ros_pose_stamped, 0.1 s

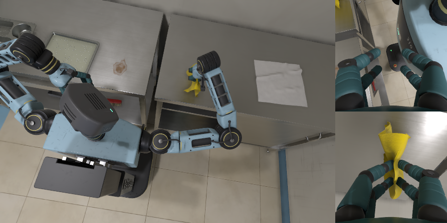R 426 -365 1035, 31 -3 -95, -15 99 -8, 0, tips 19 1 130, 19 18 130, -19 15 130, -19 -1 130. L 193 79 1142, -15 -56 -82, -96 26 0, 36, tips 19 26 131, 19 -26 131, -19 -26 131, -19 26 131. Camera -83 -220 1822, 36 -3 -93, 16 -98 9
right_pose: {position: {x: 0.4257, y: -0.3647, z: 1.0354}, orientation: {x: -0.080, y: 0.984, z: -0.029, w: 0.156}}
right_gripper: {position: 0.0001}
right_thumb: {thumb_x: 0.0187, thumb_y: 0.0013, thumb_z: 0.1299}
right_index: {index_x: 0.0186, index_y: 0.0176, index_z: 0.1301}
right_middle: {middle_x: -0.0186, middle_y: 0.0153, middle_z: 0.1299}
right_ring: {ring_x: -0.0186, ring_y: -0.0008, ring_z: 0.1299}
left_pose: {position: {x: 0.1933, y: 0.0786, z: 1.1416}, orientation: {x: 0.578, y: -0.758, z: 0.184, w: 0.240}}
left_gripper: {position: 0.0357}
left_thumb: {thumb_x: 0.0186, thumb_y: 0.0258, thumb_z: 0.1309}
left_index: {index_x: 0.0186, index_y: -0.0261, index_z: 0.1310}
left_middle: {middle_x: -0.0186, middle_y: -0.0259, middle_z: 0.1311}
left_ring: {ring_x: -0.0186, ring_y: 0.0261, ring_z: 0.1312}

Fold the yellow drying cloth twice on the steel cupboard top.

right_pose: {position: {x: 0.3891, y: -0.3861, z: 1.0526}, orientation: {x: -0.254, y: 0.946, z: -0.074, w: 0.186}}
right_gripper: {position: 0.0000}
right_thumb: {thumb_x: 0.0185, thumb_y: 0.0182, thumb_z: 0.1190}
right_index: {index_x: 0.0186, index_y: -0.0103, index_z: 0.1161}
right_middle: {middle_x: -0.0186, middle_y: -0.0119, middle_z: 0.1154}
right_ring: {ring_x: -0.0186, ring_y: 0.0241, ring_z: 0.1120}
left_pose: {position: {x: 0.1932, y: 0.0785, z: 1.1415}, orientation: {x: 0.578, y: -0.758, z: 0.184, w: 0.240}}
left_gripper: {position: 0.0356}
left_thumb: {thumb_x: 0.0186, thumb_y: 0.0255, thumb_z: 0.1312}
left_index: {index_x: 0.0186, index_y: -0.0265, index_z: 0.1314}
left_middle: {middle_x: -0.0186, middle_y: -0.0262, middle_z: 0.1311}
left_ring: {ring_x: -0.0186, ring_y: 0.0264, ring_z: 0.1313}
